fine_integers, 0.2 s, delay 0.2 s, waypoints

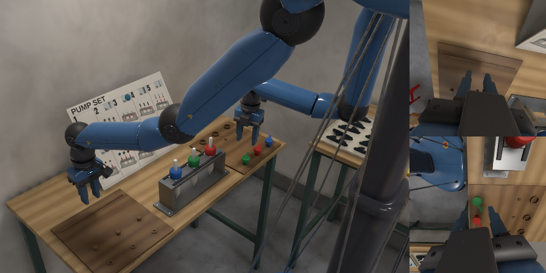R 376 -144 923, -1 0 -100, 98 21 -1, 48. L 573 394 888, 0 0 -100, 0 -100 0, 30. Base. Camera -261 859 1710, 53 -64 -55, -76 -65 2
37587,-14432,92349,-19666,-24433,95,4768,57294,39428,88756,31395,-64,24,2958,0,0,0

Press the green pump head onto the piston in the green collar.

37447,-14645,87684,-16880,-26470,48,4768,57307,39431,88744,31429,-57,89,2958,-14,-48,-3
